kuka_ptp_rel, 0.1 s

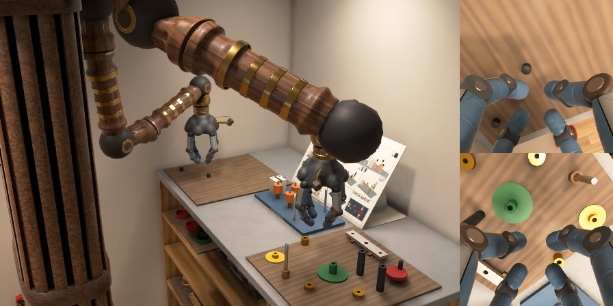R joints 59 69 -114 115 60 -79 -27, 541 -235 161, 0 0 -100, 0 100 0, 40, tips 0 -30 179, 30 0 179, 0 30 179, -30 0 179. L joints 77 5 -51 107 5 -110 84, 498 464 97, 1 -1 -100, 30 -95 1, 33, tips 0 27 179, 27 0 179, 0 -26 179, -27 0 178. Torso joints 604. Base. Camera -222 -1219 826, 41 83 -36, 89 -45 -1

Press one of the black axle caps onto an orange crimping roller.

R: GRIP(39.2)
L: PTP_REL {A1 1.01, A2 0.41, A3 1.58, A4 -0.83, A5 0.27, A6 0.42, A7 -1.03}
L: GRIP(33.8)
